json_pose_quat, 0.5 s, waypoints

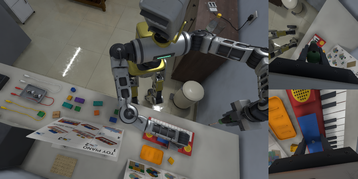R 510 -23 53, 0 0 -100, -82 57 0, 45. L 487 177 352, 0 0 -100, 98 -18 0, 32. Base. Camera 478 -294 937, -37 16 -92, 27 96 6
{"right": {"position": [0.510, -0.023, 0.053], "rotation": [0.000, -0.462, 0.887, 0.001], "gripper": 0.045}, "left": {"position": [0.487, 0.177, 0.352], "rotation": [0.003, -0.768, -0.641, 0.000], "gripper": 0.032}, "base": [0.000, 0.000, 0.000]}

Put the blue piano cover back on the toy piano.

{"right": {"position": [0.510, -0.023, 0.050], "rotation": [-0.001, -0.462, 0.887, 0.001], "gripper": 0.064}, "left": {"position": [0.488, 0.177, 0.353], "gripper": 0.023}}
